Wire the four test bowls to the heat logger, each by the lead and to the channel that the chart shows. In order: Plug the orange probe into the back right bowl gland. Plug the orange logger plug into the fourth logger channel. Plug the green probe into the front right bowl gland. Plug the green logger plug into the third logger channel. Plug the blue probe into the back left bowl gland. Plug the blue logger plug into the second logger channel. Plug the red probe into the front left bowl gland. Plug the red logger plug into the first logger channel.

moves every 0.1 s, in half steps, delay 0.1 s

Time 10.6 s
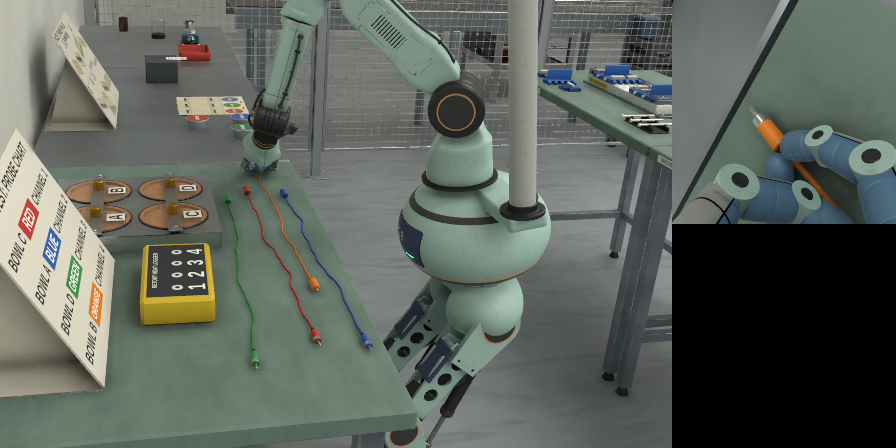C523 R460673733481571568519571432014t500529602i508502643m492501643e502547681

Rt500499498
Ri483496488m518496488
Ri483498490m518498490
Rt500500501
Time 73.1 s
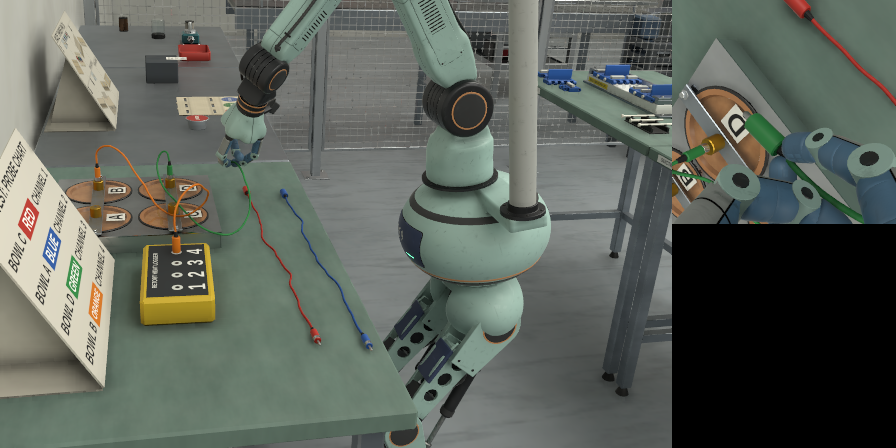C523 R453643664471590534539543419015t500528601i507503644m491504644e530526661

R494400453467514492500
R492406444467514492500
R487420429467514492500
R485434418467514492500
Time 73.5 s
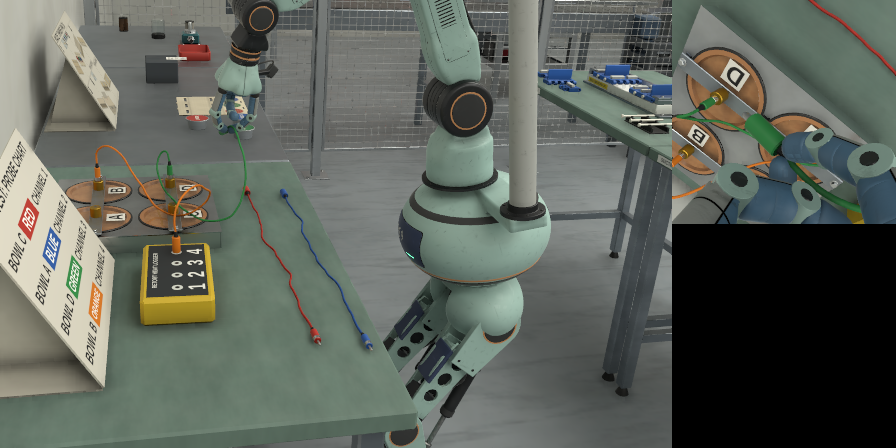C523 R452622653478597514530520407015t500528601i507503644m491505644e541521665

R484450408465514493500
R484464401465514493500
R482480397465514493500
R481492395465514493500
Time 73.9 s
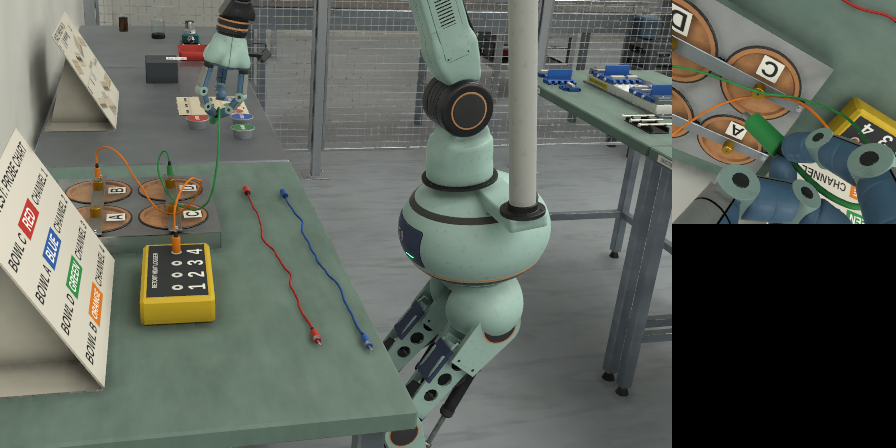C523 R448610633483598492521496402015t500528601i507503644m491505644e539522664

R481500395468514493500
R481504392465514493500
R483510394465514493500
R484516395465514493500
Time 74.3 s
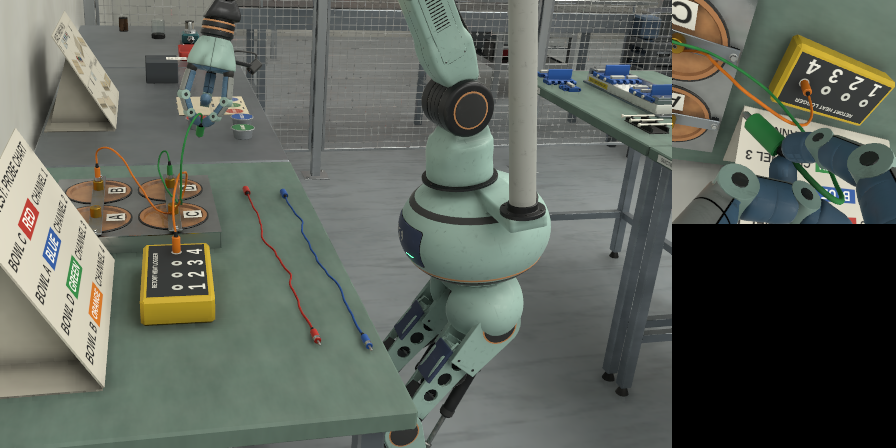C523 R445609610486594470509471405015t500528601i507503644m491505644e532526659

R482528397465514493500
R482540402466514495500
R485562415465514496500
R490582433464514494500
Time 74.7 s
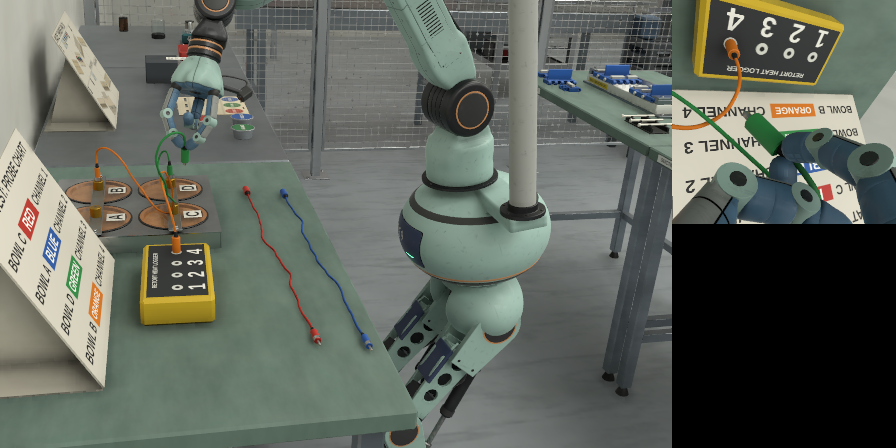C523 R441614587486585450498449414015t500528601i507503644m491505644e524531654

R492598454465516493500
R492604472466516495500
R495596488473512497500
R496582498480510498500
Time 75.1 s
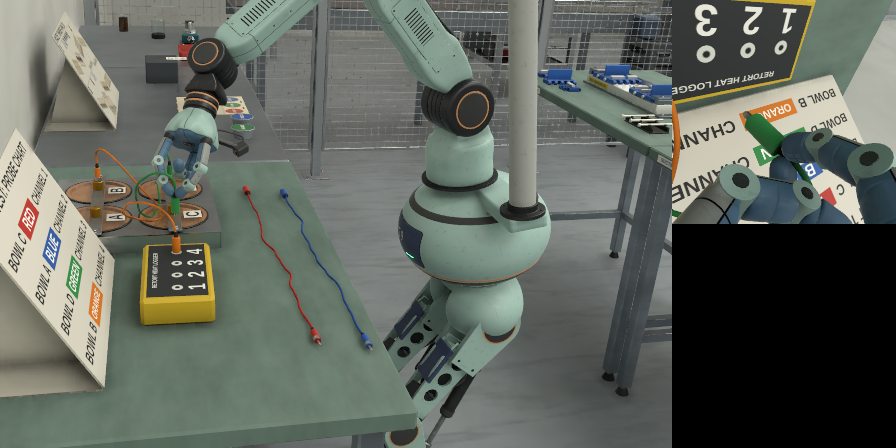C523 R440633575484571432486430430015t500528601i507503644m491505644e515538649

R499560498489506499500
R500542500
R500522500
hold
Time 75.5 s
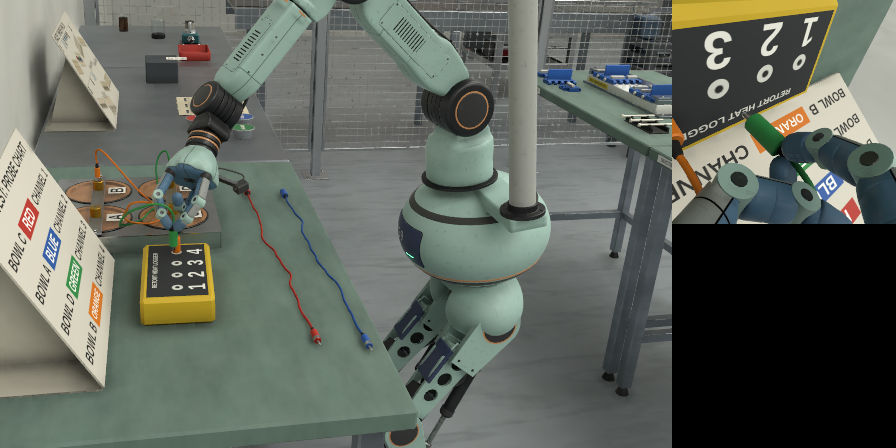C523 R439646574481565427483424437015t500528601i507503644m491505644e508545647

hold
hold
hold
hold
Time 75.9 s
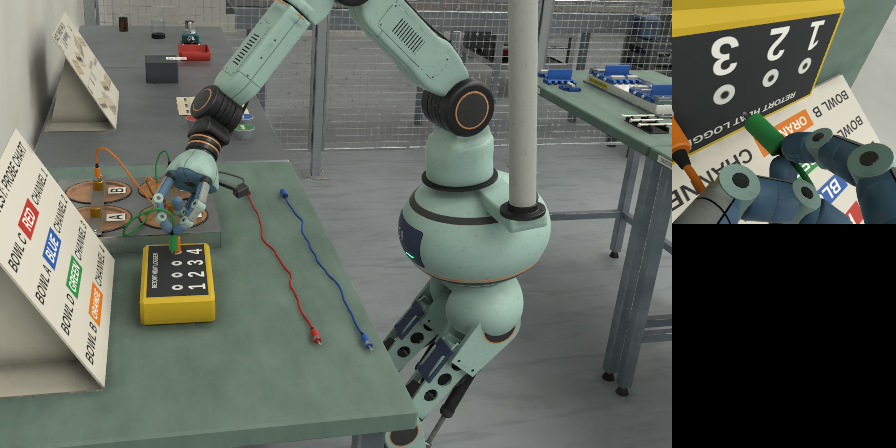C523 R439648575481565427483424437015t500528601i507503644m491505644e508545647

hold
hold
R501500502
R503504503499500498500
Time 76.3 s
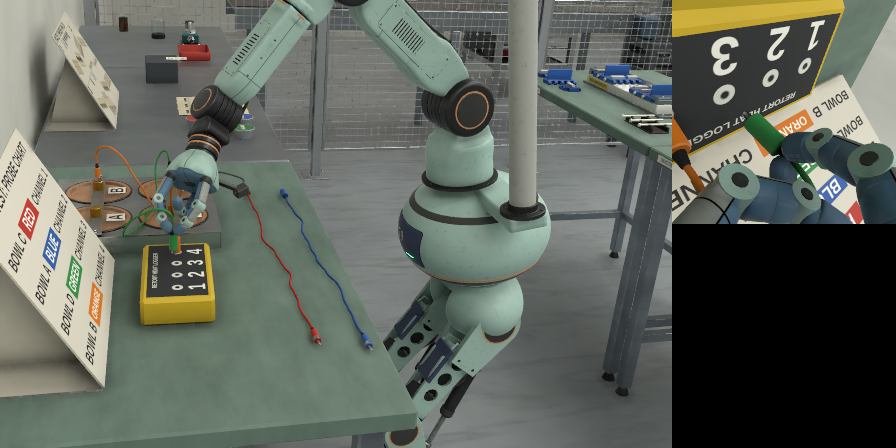C523 R439648575481565427483424437015t500528601i507503644m491505644e508545647

R501508504496500498500
R502510506
R502510506497500500500
R502510506497500500500
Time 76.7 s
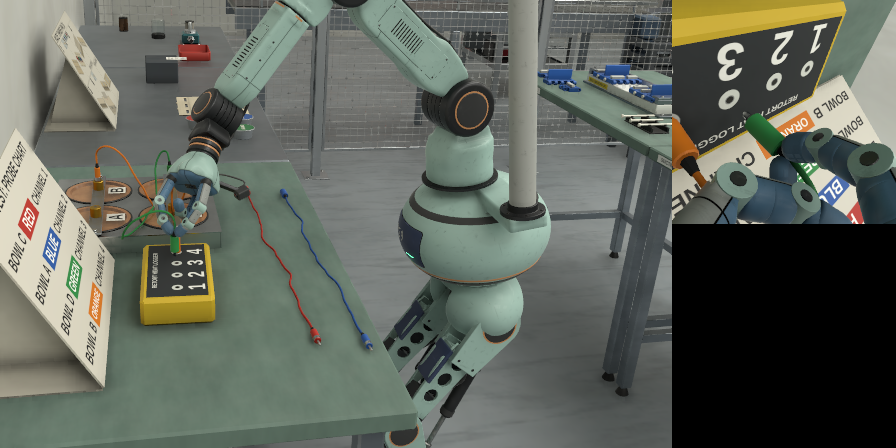C523 R440649575482564426482423438015t500528601i507503644m491505644e507546648

R502510506497500500500
R503510503
R501510502
R500508500
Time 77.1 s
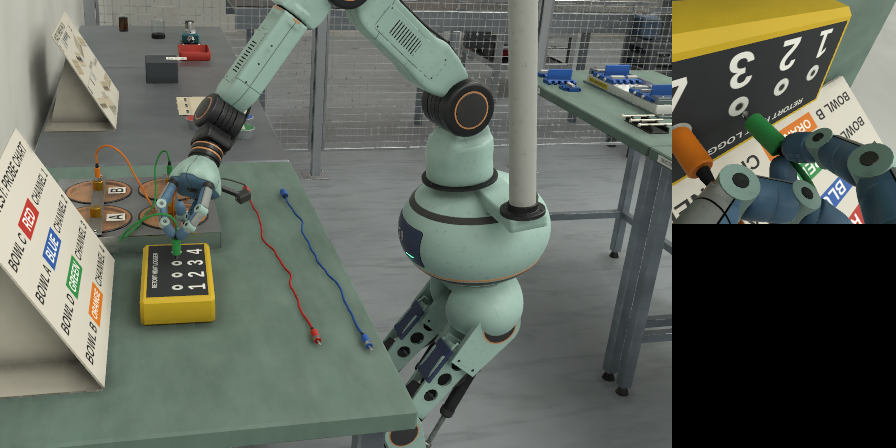C523 R440651576482563424482422440015t500528601i507503644m491505644e506547648

R500508500
R500508500
R500508500
R500500500
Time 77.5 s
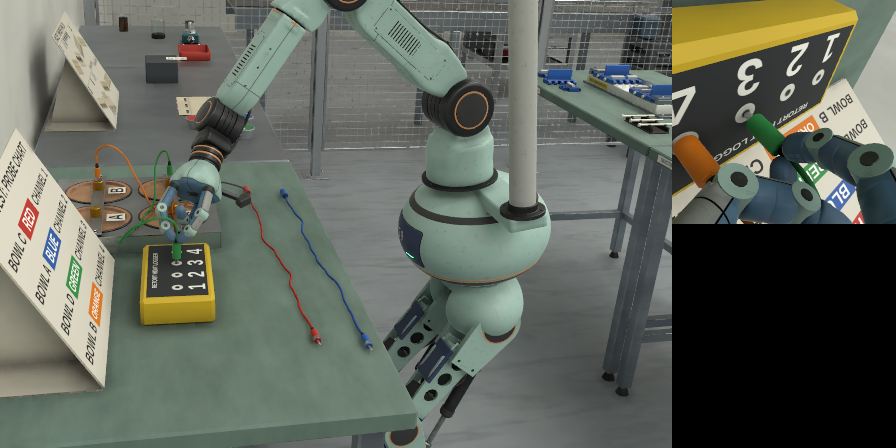C523 R441653577482563424482422440015t500528601i507504644m491505644e505548648

hold
hold
hold
hold
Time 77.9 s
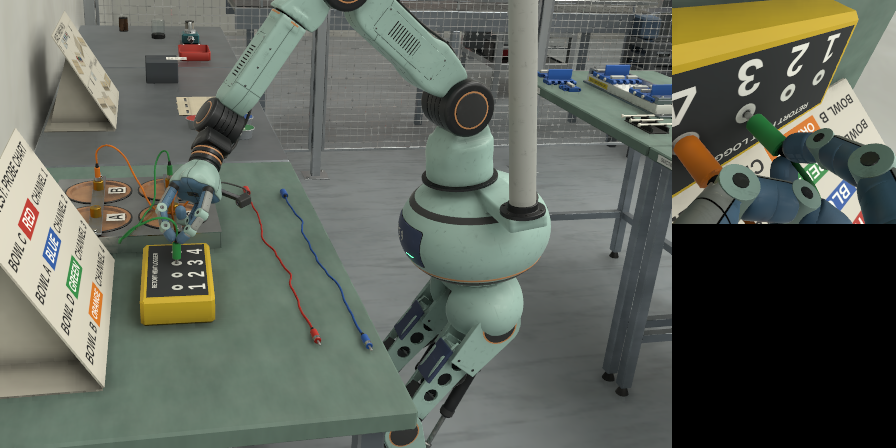C523 R441653577482563424482422440015t500528601i507504644m491505644e505548648

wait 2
R500504500502500499500
R499508498503500497500
R500510500
R500512500
R501514502
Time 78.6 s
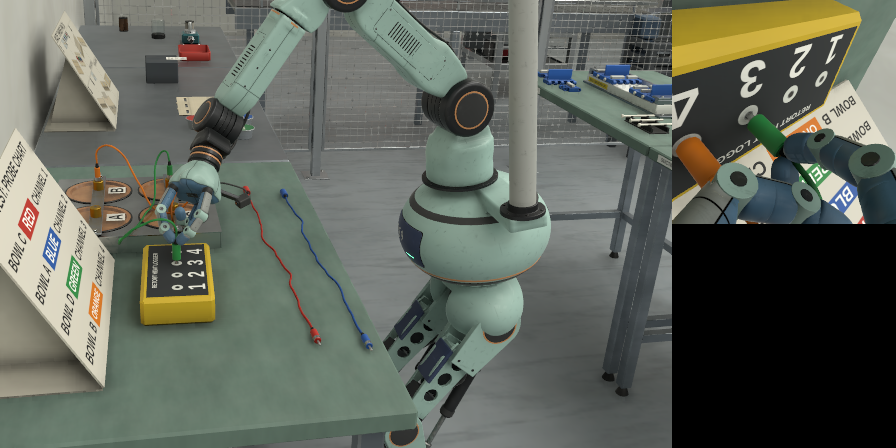C523 R440654577482564425481423439016t500528601i507505644m491506644e505548647

R501514502
R501516502
R500518500
R500520500
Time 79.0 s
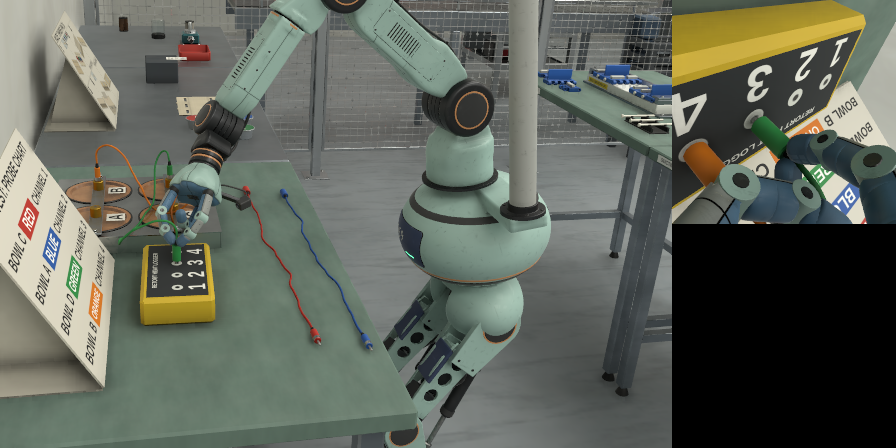C523 R441655577482564425481423439018t500528601i507507645m491509644e504549647

R500520500
R500522500
R500522497i487491492m512492493
R500512497t500500501i487492492
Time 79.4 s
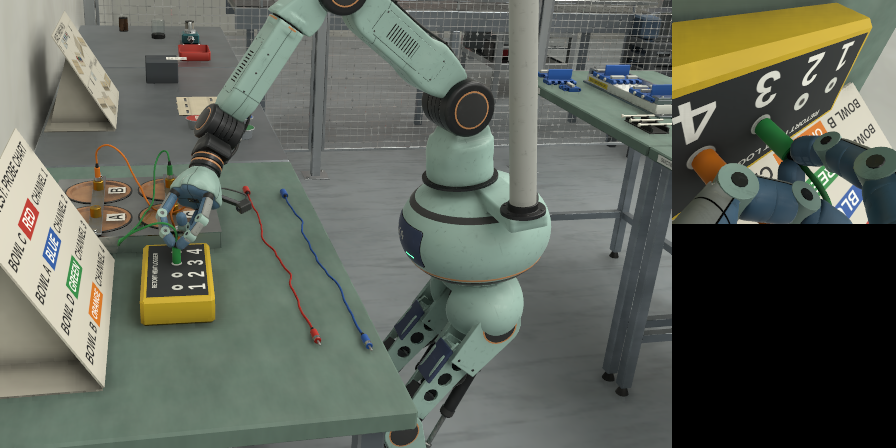C523 R441656577482563425481423439020t500528601i507509645m491511644e503550647

R499506496
R498502494
R499498496m512494494
R499498496
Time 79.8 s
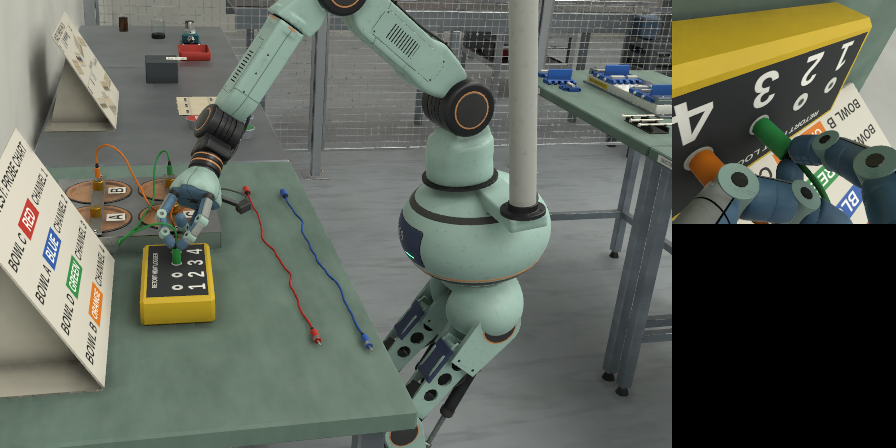C523 R441656577482564425481423439018t500528602i508507644m491509644e503550647

hold
R500500497
hold
hold
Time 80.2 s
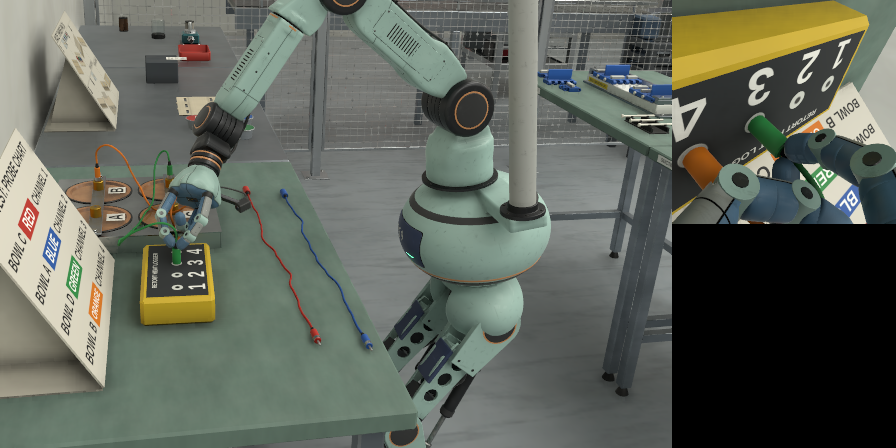C523 R440655576482564425481423439016t500528602i507505644m491506644e504549647

R500502500i507504499m492504499
Ri508505499m492505499
Ri508505499m492505499
Ri509505501m494504501
Ri503501502m499500502
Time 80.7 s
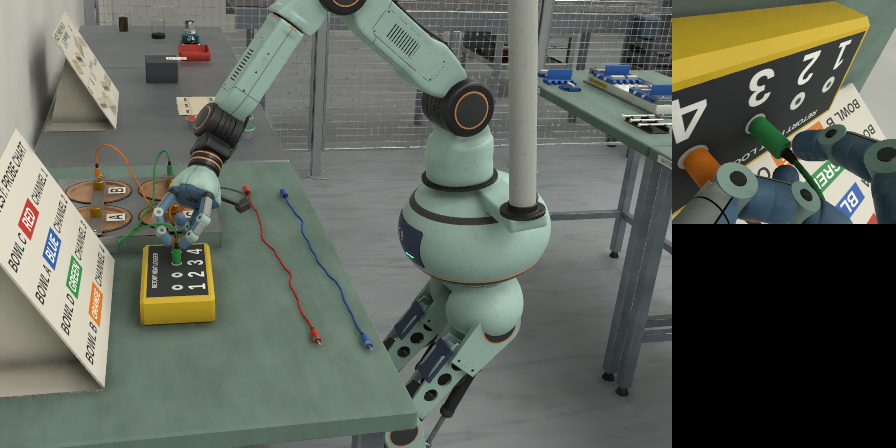C523 R441656576483564425481423439026t500528602i513508643m485510643e504549647

Rt500500499i500499503m502498503
Rt500500498i498498503m503497503
hold
hold
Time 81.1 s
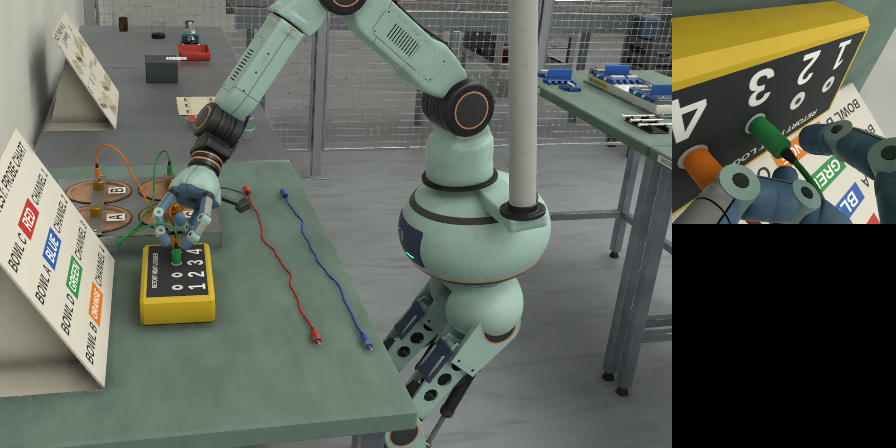C523 R440656576483564425481423439028t500528601i517509646m484510646e504549647

Rt500500501
hold
Rt500500502
R500498500
R501482504500502497500
R505466509500504494500
R508452512501512486500
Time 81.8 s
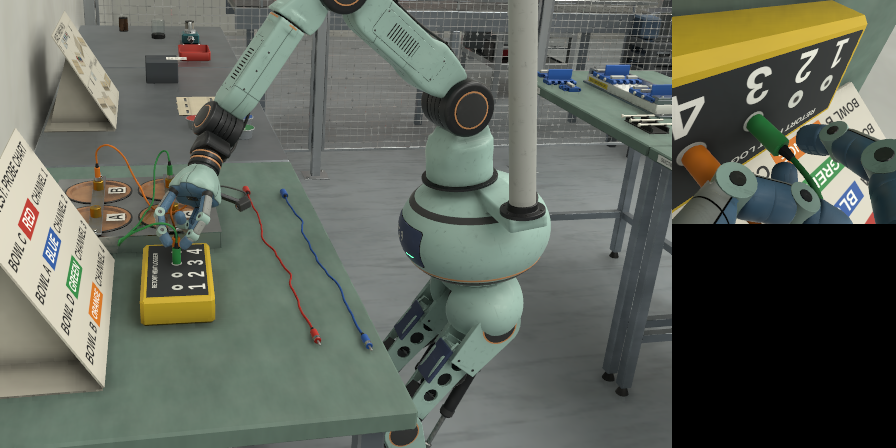C523 R440654577482564425480423439026t500528603i515509646m485509646e505548647

R509444511500520476500
R512442508499522472500
R514444507499522472500
R517444504502524472500
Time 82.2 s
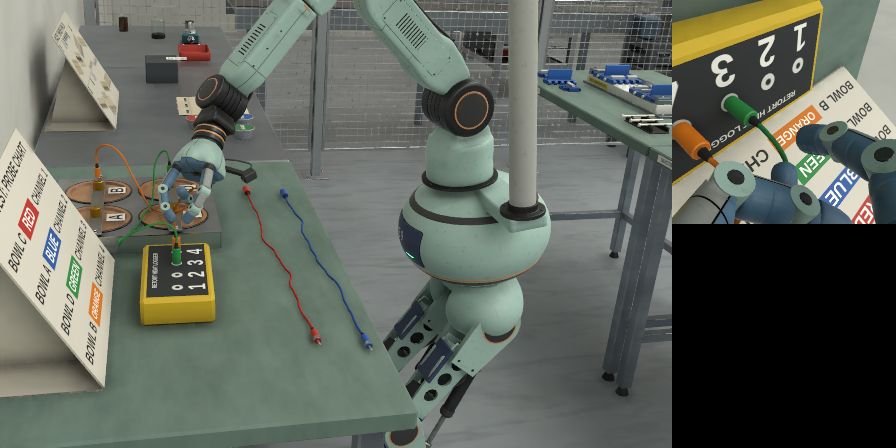C523 R442643579483567428461428443026t500528603i515509646m485509646e511541650

R520444502502524472500
R524446498499524472500
R526448493499524472500
R531450490501524470500
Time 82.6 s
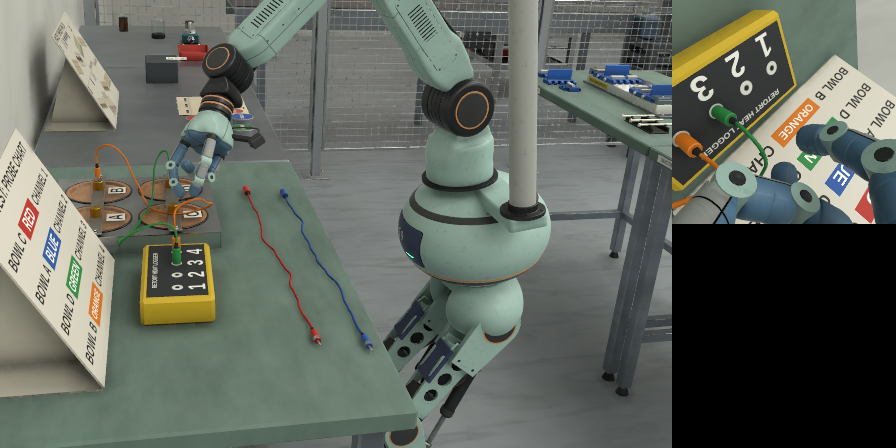C523 R446632580484570431440437450026t500528603i515509646m485509646e520534653

R535454486501524470500
R541462483501524470500
R546466479501524470500
R547472478499524472500
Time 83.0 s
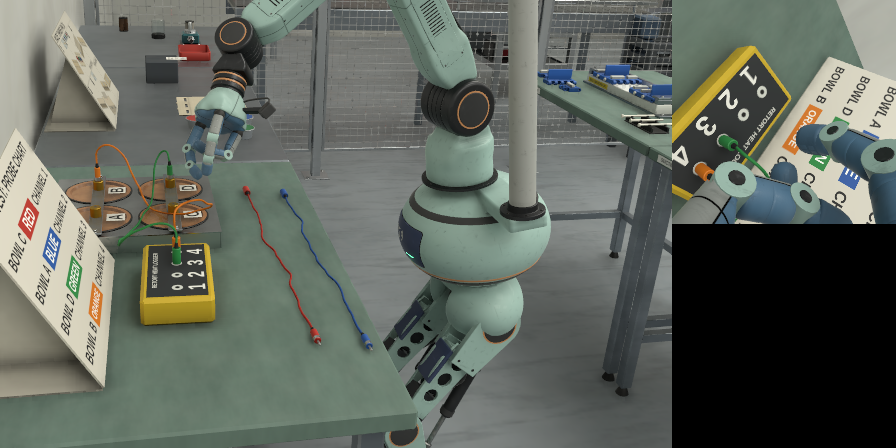C523 R454621577487574434418454465026t500528603i515509646m485509646e528528654

R550478478499524472500
R551484477499524472500
R554486477501524470500
R554490477501524470500
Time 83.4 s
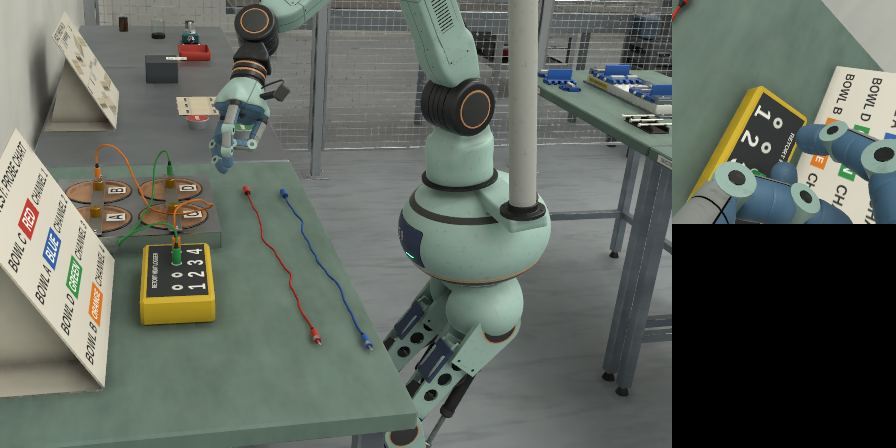C523 R465616572490576436406473482026t500528603i515509646m485509646e535525655

R553492476499524472500
R553496476499524472500
R554498477501524470500
R553500479501524470500
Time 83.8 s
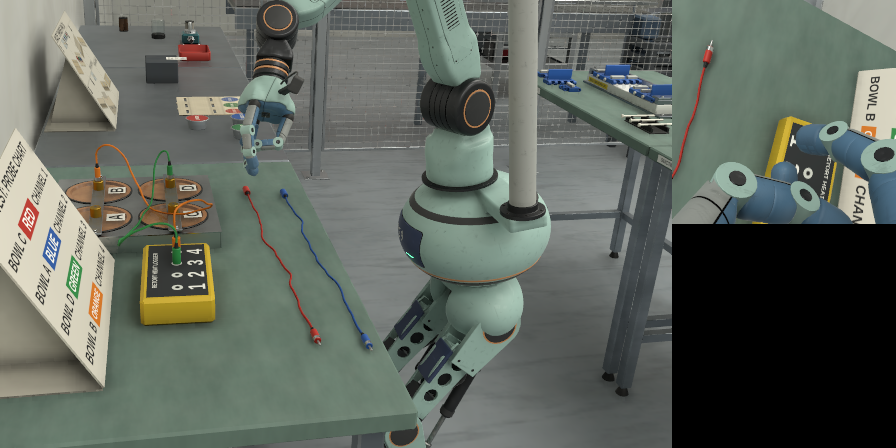C523 R477614567495578438400494500026t500528603i515509646m485509646e539523655

R554502477499524472500
R553506476499524472500
R553508476499522472500
R551512477501522473500
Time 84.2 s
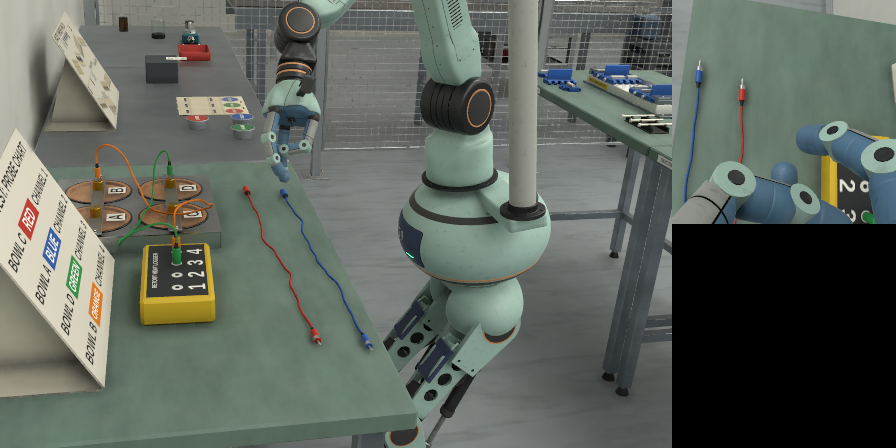C523 R489614562500579438403515519026t500528603i515509646m485509646e542522655

R553514479501524473500
R551518480499524472500
R548522480499524472500
R546530479501524470500
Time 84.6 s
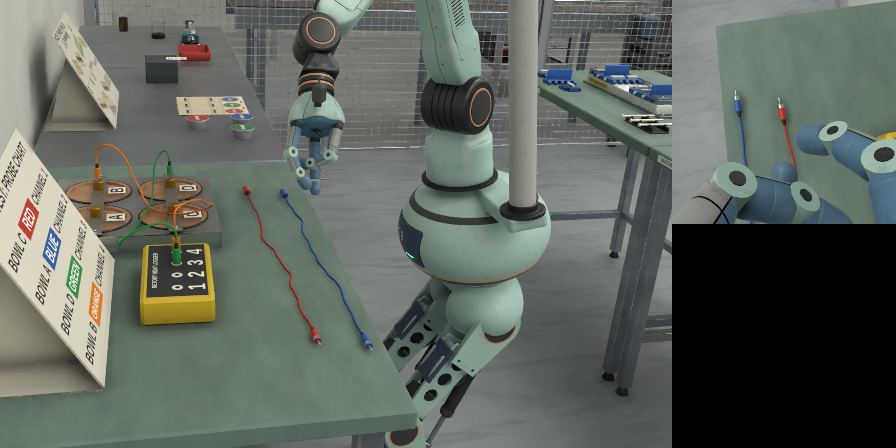C523 R500617557505578438413534536026t500528603i515509646m485509646e544522654

R543536479499524472500
R537542482499524472500
R532546485499524472500
R528550487499524472500
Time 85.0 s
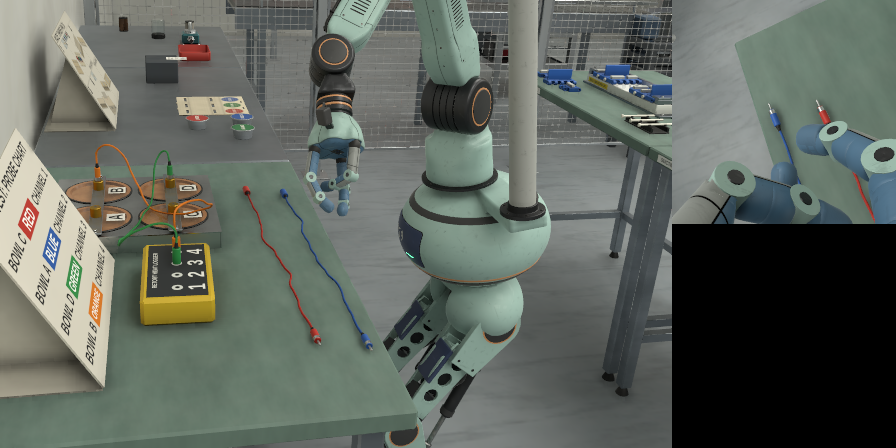C523 R510625553510577437430550551026t500528603i515509646m485509646e543523650

R525552489499524472500
R522554489501524473500
R518554487501524473500
R514554488499524472500
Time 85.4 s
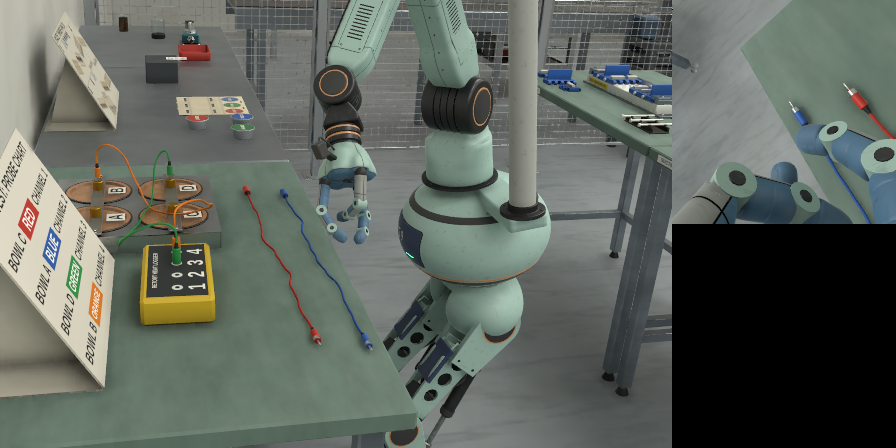C523 R516636550514575435453563562026t500528603i515509646m485509646e539527643

R511556491498522473500
R508552493499520477500
R505546493500516482500
R503542495499510490500
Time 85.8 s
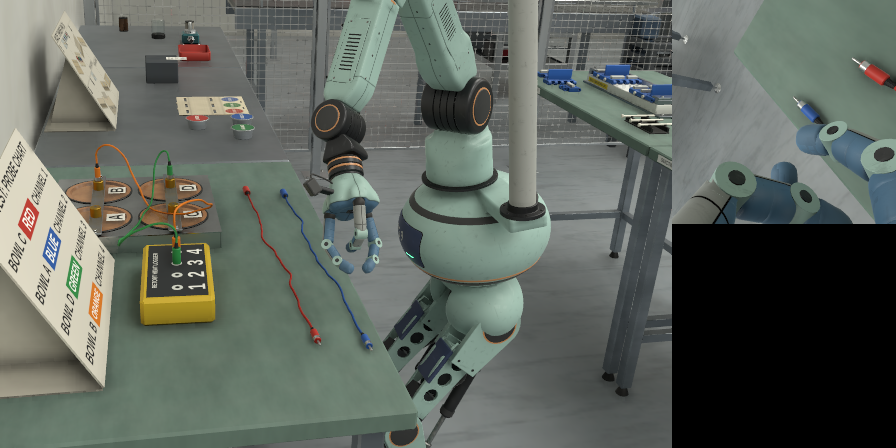C523 R518648548517572432477570568026t500528603i515509646m485509646e533532635

R502536496
R503522497
hold
R500500500
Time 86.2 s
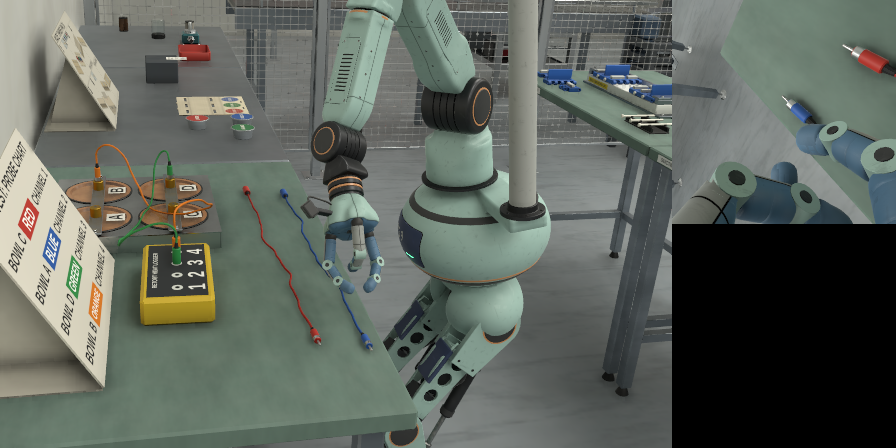C523 R519656547517571431483571569026t500528603i515509646m485509646e530537630

hold
R499502498
R502510490
R504522480500498500500
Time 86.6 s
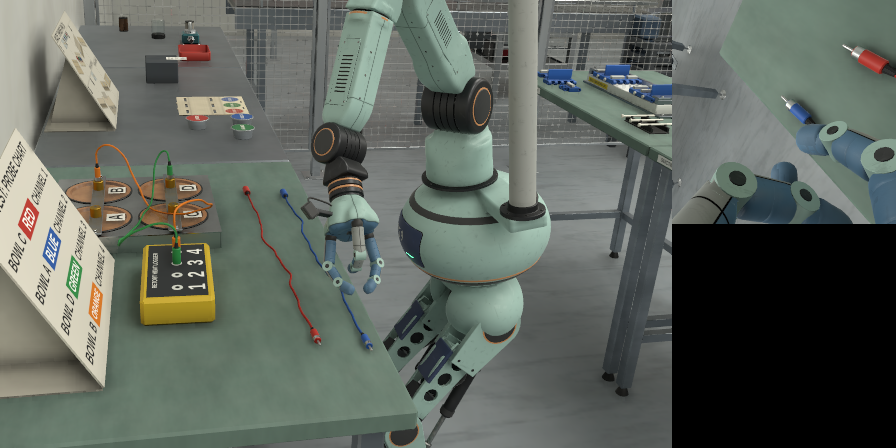C523 R519656547517571431483571569026t500528603i515509646m485509646e530537630

R508536472
R508548469500498500500
R505546475500498500500
R501538486
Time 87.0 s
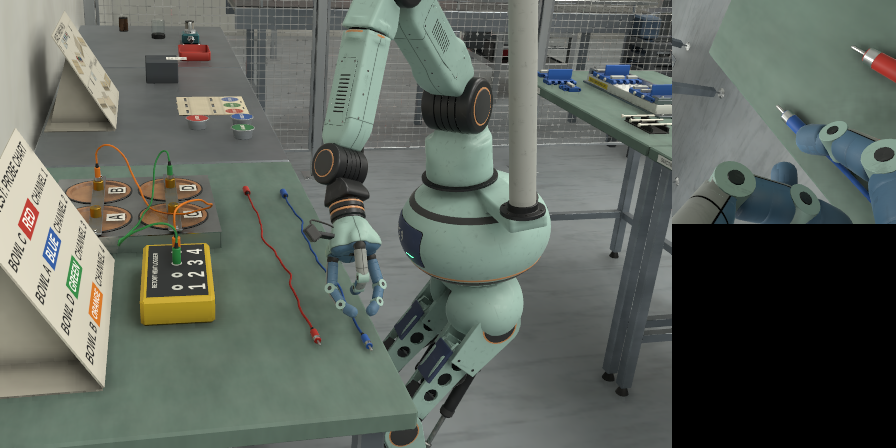C523 R521665541519571432482571569026t500528603i515509646m485509646e528543624

R500528494
R502522499
R502516499
R499512498
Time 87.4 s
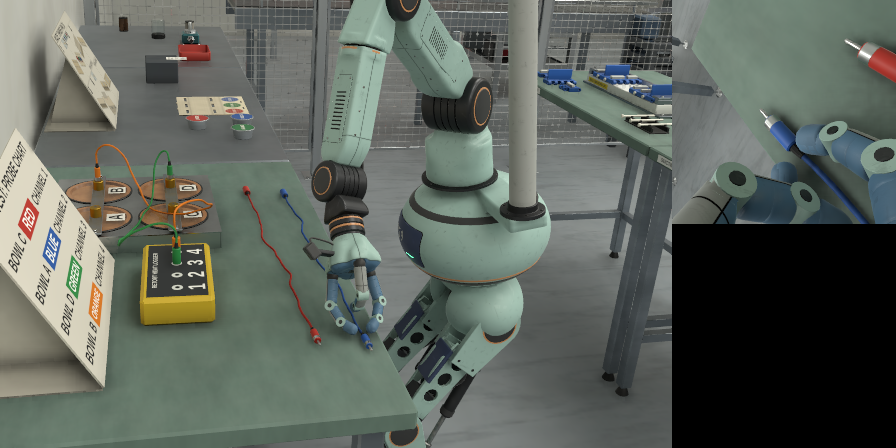C523 R521671540519571432482571568026t500528603i515509646m485509646e525548619

R500510500
R500508500
R500506500
Ri499501501m500501501
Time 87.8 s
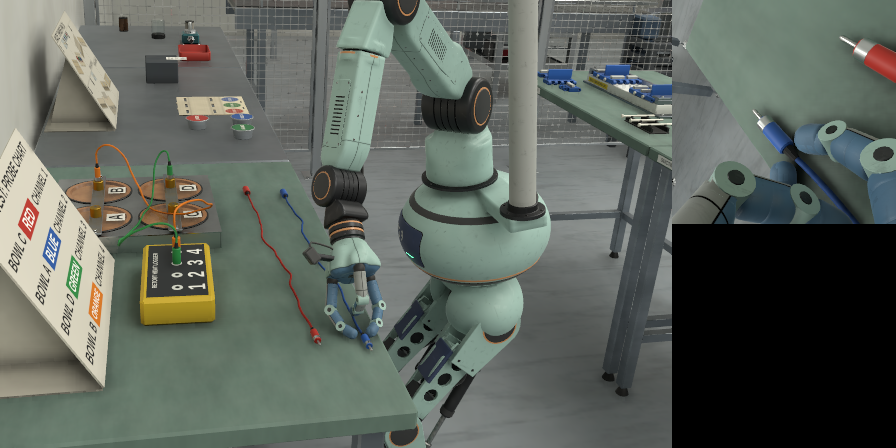C523 R521672540519571432482571568025t500528603i515507646m485508646e525549618

Ri499503502m499503502
Ri499505502m499504502
Ri490499500m509498500
Ri481492489m519492489
Ri483492489
Ri487494490
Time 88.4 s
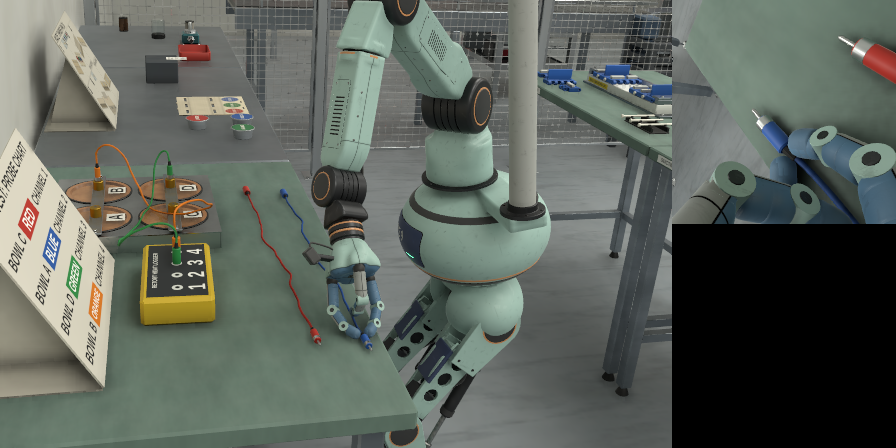C523 R521673540519571432482571568016t500528603i508505646m491505646e524549618

Ri488499494m511499494
Ri488501495m511501496
Ri489501495
hold
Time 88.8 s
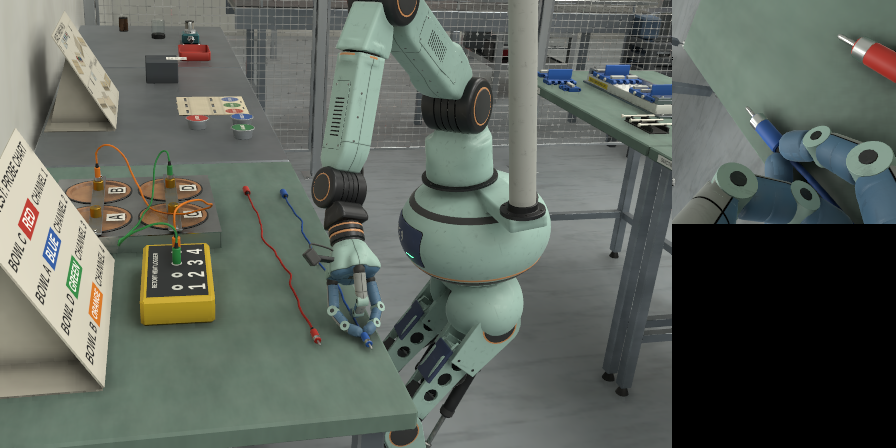C523 R521673540519571432482571568014t500528603i508501643m492501643e524550618

hold
hold
hold
Rt500500498i483493488m517493488
Rm518493488
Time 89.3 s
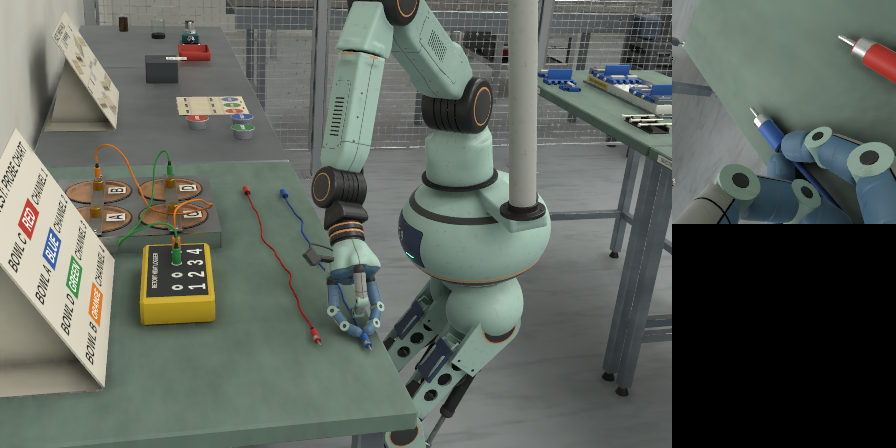C523 R521673540519571432482571568014t500528603i508503644m492502644e524549618

Rt500500499
Rt500500501i483497490m517497490
Rm516499491
hold
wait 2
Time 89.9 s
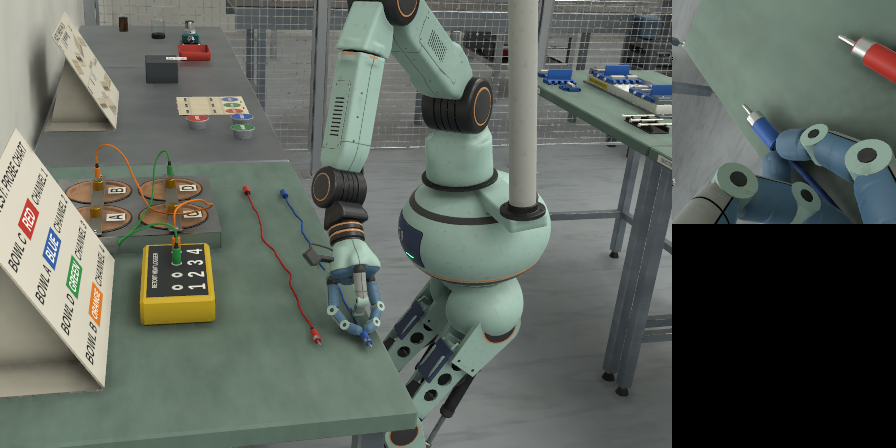C523 R521673540519571432482571568013t500528602i508499643m493499642e524549618

hold
hold
R500488503
R500474506500498500500
R497458508500492503500
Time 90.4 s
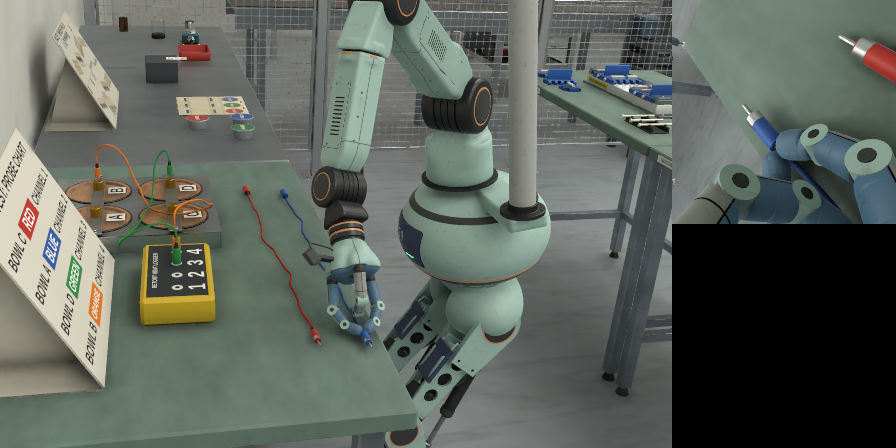C523 R521672540519571432482571568013t500528602i508499642m493499642e525549618

R493442511500488503500
R492420515500480506500
R487404519499474508500
R481398521502474509500
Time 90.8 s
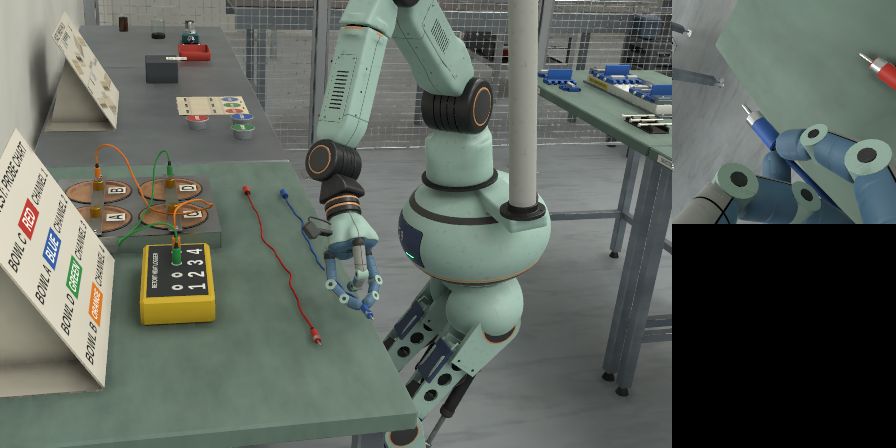C523 R520662542522571433476570567013t500528602i508499642m493499642e528541626

R477396520506474510500
R473400521509474511500
R469402522509474511500
R458408528513476512500
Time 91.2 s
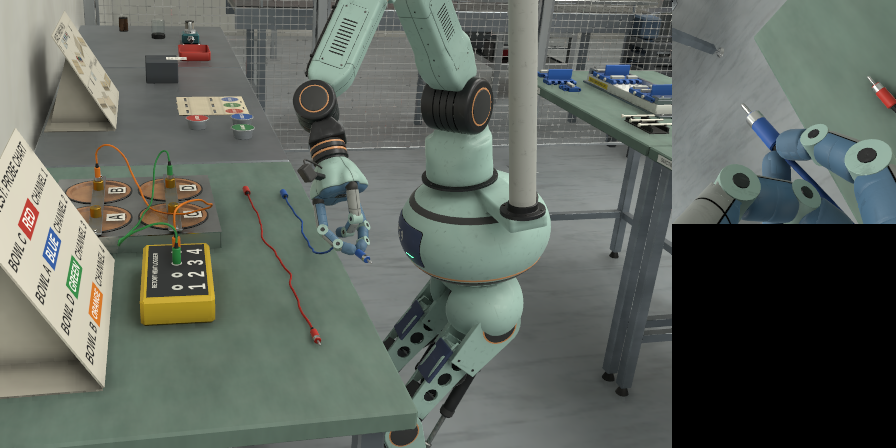C523 R515637546529575440456566561013t500528602i508499643m493499642e533531638

R446416536515480514500
R433430542516482515500
R426444545519482516500
R417458550519484516500
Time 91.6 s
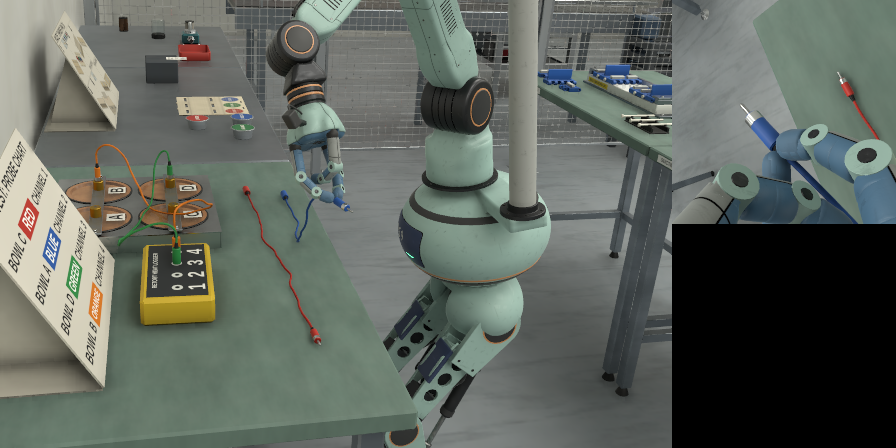C523 R504619554529583453440555559013t500528602i508499643m493499642e535528644

R414468553519486516500
R412474554520486517500
R414480553521488519500
R412486554520490520500
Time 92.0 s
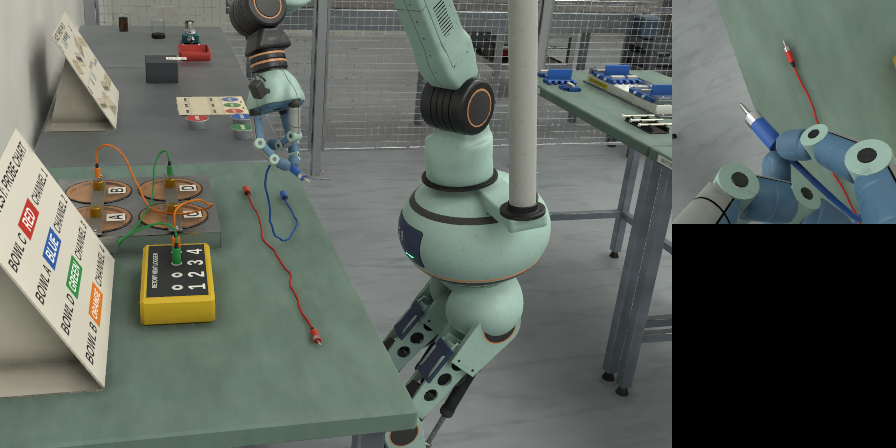C523 R485611566523592467428539558013t500528602i508499642m493499642e531530644

R412490554520490520500
R411494556521492519500
R409496554523494520500
R411500553521494521500
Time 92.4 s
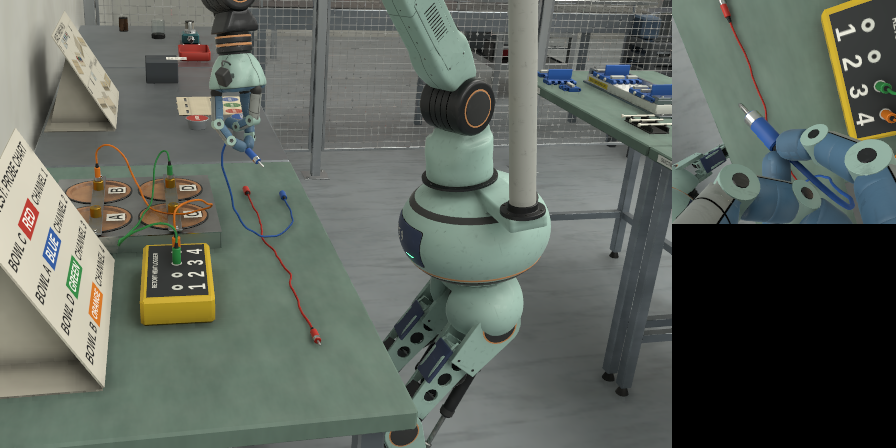C523 R466609578512598483420520557013t500528602i508499642m493499642e526533643

R412502554520496523500
R411502556520498523500
R411502556521498521500
R409504554521498521500
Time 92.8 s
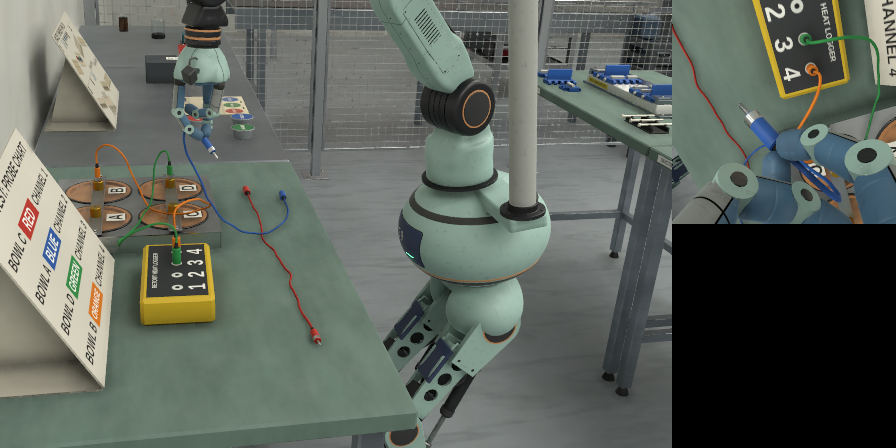C523 R446608590496600497417498556013t500528602i508499643m493499642e520537642

R412506554520498523500
R412506554518498524500
R411506556518500524500
R411510556520500523500
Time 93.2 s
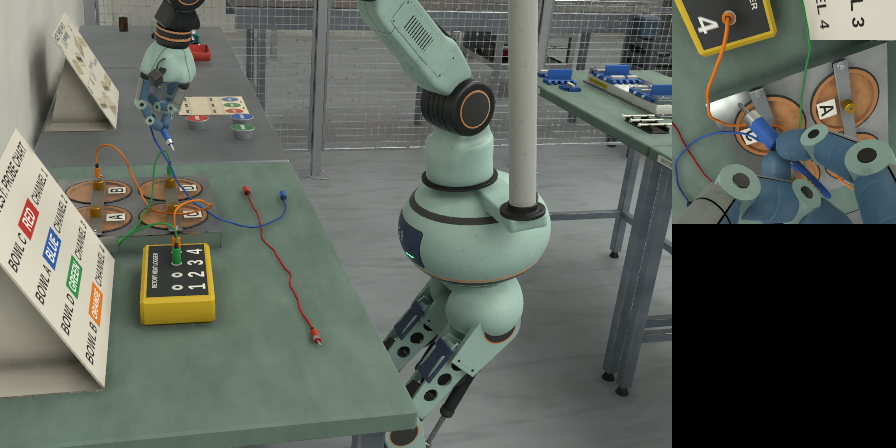C523 R426609603480597511418478553013t500528602i508499642m493499642e513543641

R411514556520500523500
R411518556519502526500
R414524553518502527500
R421544546516500525500
